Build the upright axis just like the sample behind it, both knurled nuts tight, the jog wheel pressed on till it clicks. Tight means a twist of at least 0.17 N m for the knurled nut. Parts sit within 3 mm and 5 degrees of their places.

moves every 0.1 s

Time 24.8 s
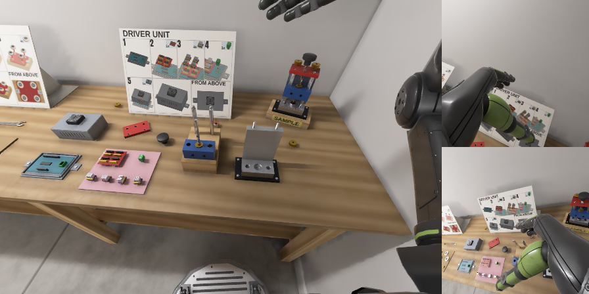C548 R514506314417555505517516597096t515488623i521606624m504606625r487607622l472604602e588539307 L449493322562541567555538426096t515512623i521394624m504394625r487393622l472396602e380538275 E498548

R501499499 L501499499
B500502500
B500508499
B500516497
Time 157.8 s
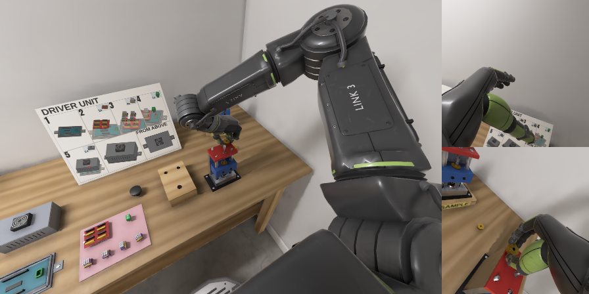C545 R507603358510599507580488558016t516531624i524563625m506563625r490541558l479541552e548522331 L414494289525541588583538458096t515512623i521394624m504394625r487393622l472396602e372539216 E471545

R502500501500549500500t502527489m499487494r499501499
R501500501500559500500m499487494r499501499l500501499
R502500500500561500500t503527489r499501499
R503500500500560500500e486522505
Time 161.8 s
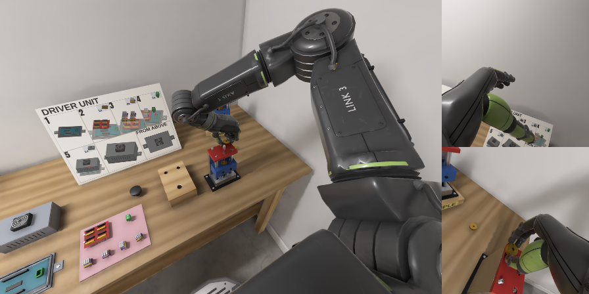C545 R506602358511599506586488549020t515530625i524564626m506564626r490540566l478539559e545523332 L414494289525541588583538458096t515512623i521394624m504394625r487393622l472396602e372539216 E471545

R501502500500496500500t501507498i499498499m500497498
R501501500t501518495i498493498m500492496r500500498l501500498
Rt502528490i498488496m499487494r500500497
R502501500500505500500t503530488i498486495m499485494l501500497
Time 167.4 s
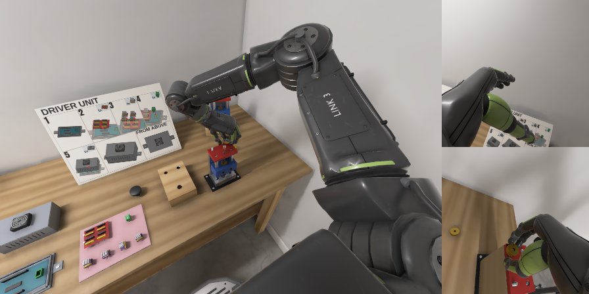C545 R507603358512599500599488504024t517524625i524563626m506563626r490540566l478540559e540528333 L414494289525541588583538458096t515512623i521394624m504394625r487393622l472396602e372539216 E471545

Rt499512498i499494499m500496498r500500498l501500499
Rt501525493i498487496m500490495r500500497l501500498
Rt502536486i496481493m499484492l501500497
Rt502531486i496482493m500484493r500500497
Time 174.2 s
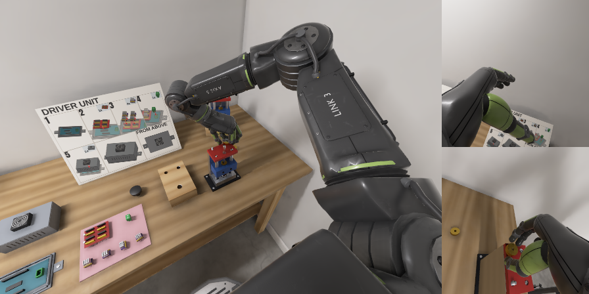C545 R506602358512599501599488505027t516526625i524567626m506568625r490540566l478539560e540528333 L414494289525541588583538458096t515512623i521394624m504394625r487393622l472396602e372539216 E471545

Rt499505500i500494500m500495500
Rt500505500i500493500m500495500
Rt500506499m500494499
Rt500505499i499495499m500498499
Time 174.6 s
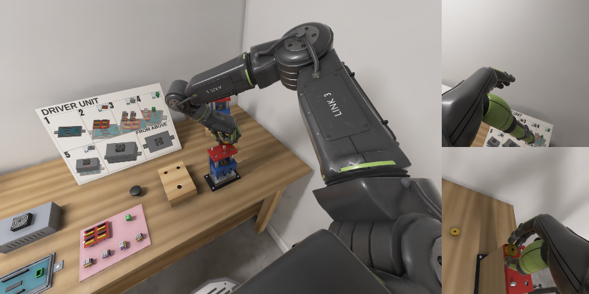C545 R507602358512599501599488504020t515528625i524563627m506563626r490540566l479539560e540528333 L414494289525541588583538458096t515512623i521394624m504394625r487393622l472396602e372539216 E471545

Rt501516496i498490497m500493497r500500498l501501499
Rt502524492i497486495m500489496r500500497l501500497
Rt503531486i497482493m500485493r500500497
R502501501500500500500t504529487r500500497l501500497
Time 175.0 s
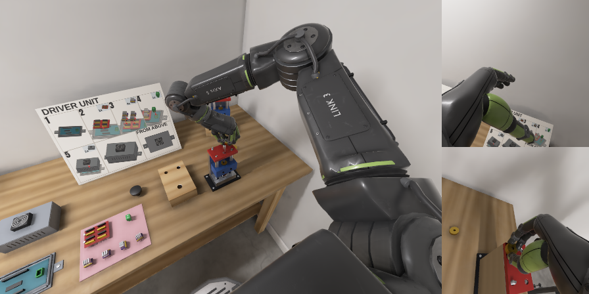C545 R507603357512599501599488504008t513537622i524561626m506558624r490540563l479539557e540528334 L414494289525541588583538458096t515512623i521394624m504394625r487393622l472396602e373539216 E471545

Rt505523491i498484494m500492496r500500497l501500497
Rt506523491i497484494m499492496r500500497
Rt509518493i497485495m499495498r500500497l500500498
R502498503t510512496i497488496m500498499r500500497l500500498
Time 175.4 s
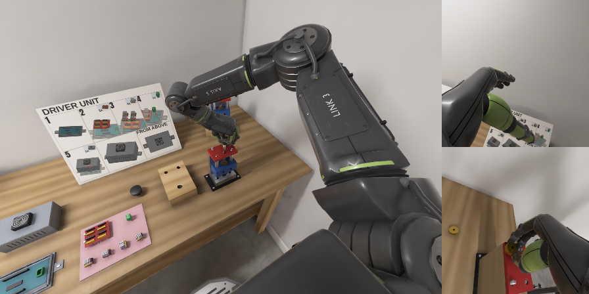C545 R507603357512599500599488505002t507540621i524560626m505554622r490540559l479539554e540529334 L414494289525541588583538458096t515512623i521394624m504394625r487393622l472396602e373539217 E471545

Rt509509498i498491497m500499500
Rt508505500i498492498m501502501r500501498l500501498
Rt508502500i499493498
Rt508501501i499493499m501503502r499502499
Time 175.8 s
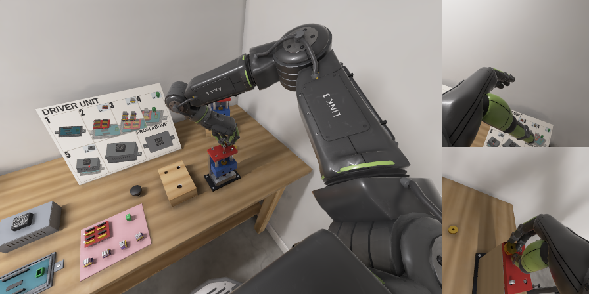C545 R507603357512599500599488505007t506537622i524561626m506556623r491541557l478540552e540528334 L413494289525541588583538458096t515512623i521394624m504394625r487393622l472396602e373539217 E471545

Rt510501501i499494499m500502501r499501500l500501501
R501499504501506500500t510501501r499501502l500500502
R501500502501513500500t508500501m500502501r499500503l501500503
R501500501501518500500i499495498r500500504l502499503
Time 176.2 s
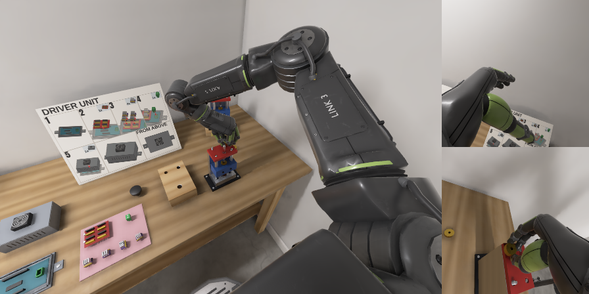C545 R507603357513599499599487493010t506535623i525562627m506558625r490541560l477540554e539529334 L413494289525541588583538458096t515512623i521394624m504394625r487393622l472396602e372539217 E471545

R500500501500519501500l502500503
R500500501500520501500t509500501r500499503l501500502
R500500501501520500500
R500500501501520500500l500500501
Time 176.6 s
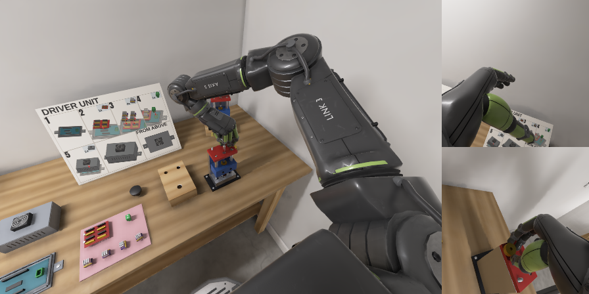C545 R506603357512599496593487466011t506535623i525563627m506559625r490540563l479540557e538532335 L413494289525541588583538458096t515512623i521394624m504394625r487393622l472396602e372539217 E471545

R501500501500519500500r500500501
R501500501500515500500i499494499l501500501
Rr500500501
hold
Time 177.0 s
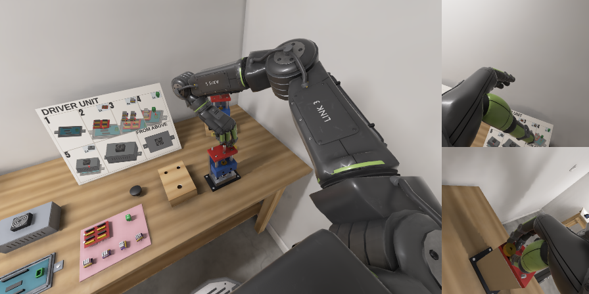C545 R506603357511599494587487452011t507535624i525562627m506559625r490540564l479540558e537534335 L413494289525541588583538458096t515512623i521394624m504394625r487393622l472396602e372539216 E471545

hold
R501500501501502501500m500501500
R501500501501506501500
R501500501500511500500
R501500501500514500500
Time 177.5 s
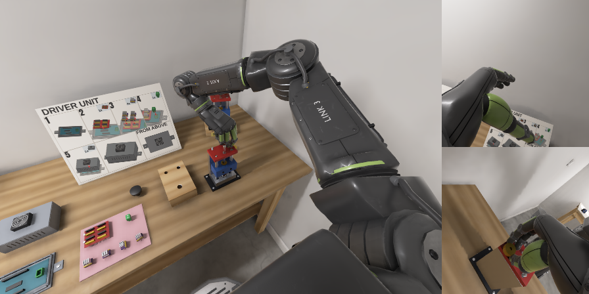C545 R506603357510599493583488445012t507534624i525563627m506560625r490540564l479540558e538535335 L413494289525541588583538458096t515512623i521394624m504394625r487393622l472396602e372539216 E471545

R501500501500513500500 L502499500
R502500501500509500500
hold
R502500502501501500500
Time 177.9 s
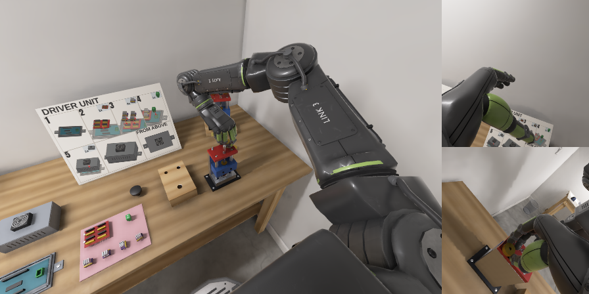C545 R506603357509599492576487436011t508535624i525562627m506560625r490540564l479540558e538536336 L414494289525541588583538458096t515512623i521394624m504394625r487393622l472396602e373539216 E471545

hold
Rl500499501
Rt507497501i499497499m500502500r500500501
R502499502t507493501i499503499m500506500
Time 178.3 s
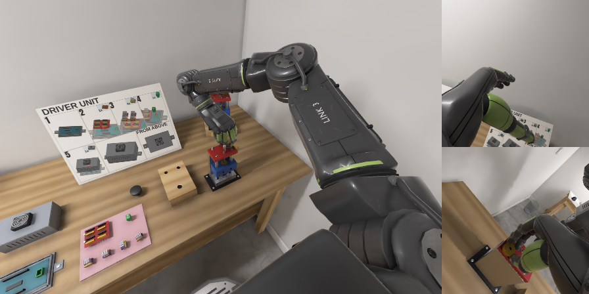C545 R506603357509599492576488436013t508534624i525563627m506561625r490540565l479539559e538536336 L414494289525541588583538458096t515512623i521394624m504394625r487393622l472396602e373539217 E471545

Rt507490501i499506499m500509500r500500501l500500501
Rt506493500i499506498r500500501
Rt503495500i499504499
R502497498t501498500
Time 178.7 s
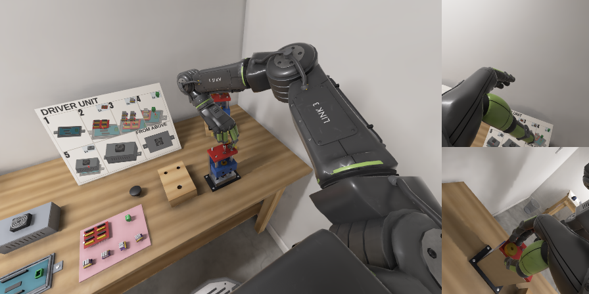C545 R506603357509599492575488435030t515524624i524569625m506569625r490540566l479539560e538536335 L414494289525541588583538458096t515512623i521394624m504394625r487393622l472396602e373539216 E471545

R501494498
R501489498e497493498
R501483499e496487496
R501478499e495482494
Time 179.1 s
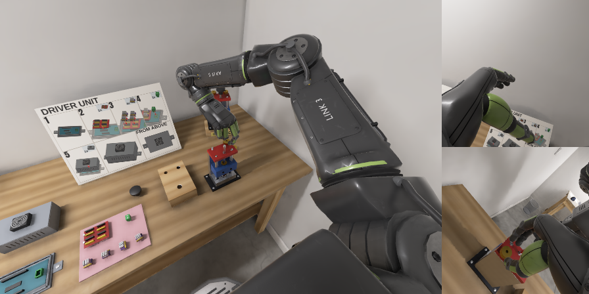C545 R506597357509599492575488435030t515524624i523569625m506569625r490540566l479539560e538532334 L414494289525541588583538458096t515512623i521394624m504394625r487393622l472396602e373538216 E471545

R501475500e493478492
R501476499e492479491
R501484499e494487494
hold
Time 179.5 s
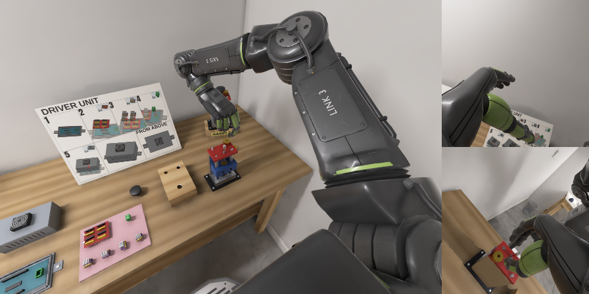C545 R506590357509599492575488435030t515524624i523569625m506569625r490540566l479539560e536524331 L414494289525541588583538458096t515512623i521394624m504394625r487393622l472396602e373539216 E471545

hold
hold
hold
hold
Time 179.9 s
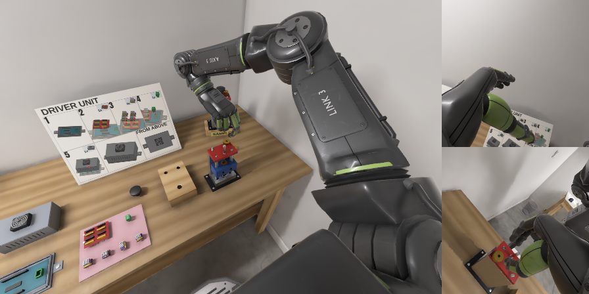C545 R506590357509599492575488435030t515524624i523569625m506569625r490540566l479539560e536524331 L414494289525541588583538458096t515512623i521394624m504394625r487393622l472396602e373539216 E471545

R502506500500486500500
R502513502500472500500
R501517501500467500500
R501518500500467500500i500499500
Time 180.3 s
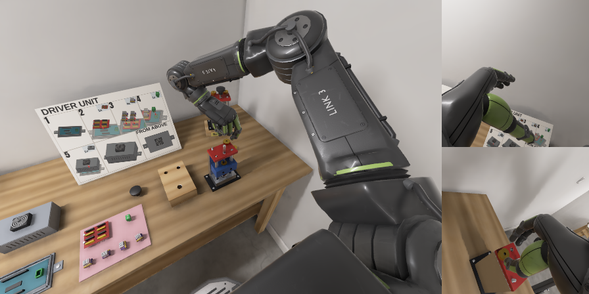C545 R507596358512599496594488468030t515524624i523569625m506569625r490540566l479539560e535524331 L414494289525541588583538458096t515512623i521394624m504394625r487393622l472396602e373538216 E471545

R501517499500466500500e500495498
R501515498500468500500e501493497
R501511498500480500500
R501507499
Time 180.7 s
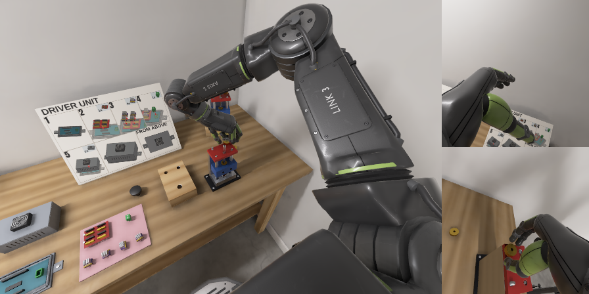C545 R507602358512599500599488505030t515524624i523568625m506569625r490540566l479539560e536522330 L414494289525541588583538458096t515512623i521394624m504394625r487393622l472396602e373538216 E471545

R501504500
Rt500505500i500496500m500495500
Rt500505500
Rt500505500i500496500m500495500
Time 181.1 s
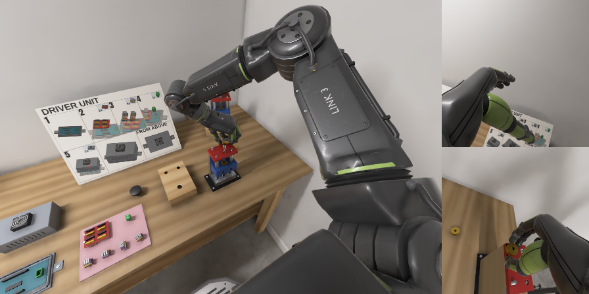C545 R506602358512599500599488505023t515528624i523566625m506566626r490540566l479539560e536522331 L414494289525541588583538458096t515512623i521394624m504394625r487393622l472396602e373539216 E471545

Rt500505500i500501500m500500499
Rt500503499i500499499m500498499
R502501499t501511497i499494499m500494498r500500498l500500498
Rt502521493i499489497m499489496r500500497l501500497
Rt502525490i498487496m499487495
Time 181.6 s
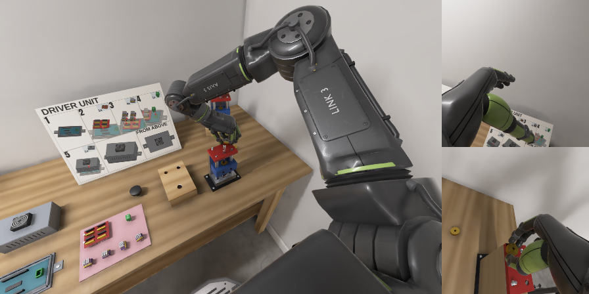C545 R507603358512599500599488505018t516531624i523564625m506564625r490540564l479539558e536522331 L414494289525541588583538458096t515512623i521394624m504394625r487393622l472396602e373538216 E471545

Rr500500497l501501497
Rt502525490i498487496m500487495r500500497
Rl501501498
Rr499500497l500500498
Rm500488495l500500498
hold
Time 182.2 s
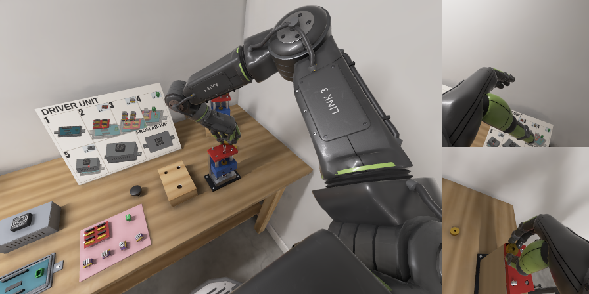C545 R507603358512599500599488504016t516532624i523563625m506562625r490540559l477540553e536522331 L414494289525541588583538458096t515512623i521394624m504394625r487393622l472396602e373538216 E471545

Rr500501498l501501498
hold
hold
R502500499500507500500t502530487i498484494m500485493r499501499l500501499
R502500499500513500500t502532486i498483494
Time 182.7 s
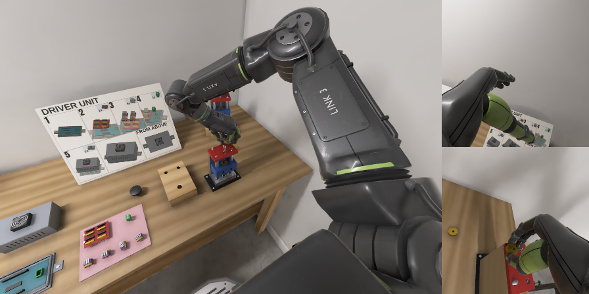C545 R507603358512599500599488498013t516534623i524562625m507561624r490541557l478541551e536523331 L414494289525541588583538458096t515512623i521394624m504394625r487393622l472396602e373538216 E471545

R502499500500516500500t502531486i497483494m499485493r500501499l500501499
R502499500500517500500r500502499
R502500499500517500500l501500500
R501500498500516500500t506531486
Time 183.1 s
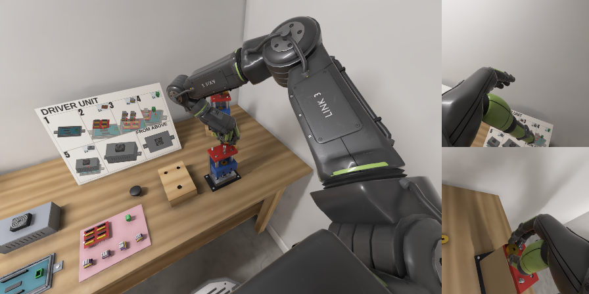C545 R507603358512599497596488474015t511533623i524562625m506563625r490543556l478542551e535526331 L414494289525541588583538458096t515512623i521394624m504394625r487393622l472396602e373538216 E471545

R501500497500516500500t507529488i498485495m500484493
R501500497500516500500t508527489i498486495m500484493
R501500497500510500500t508526490i498487495m499485493
R501500497t509525491i497489496
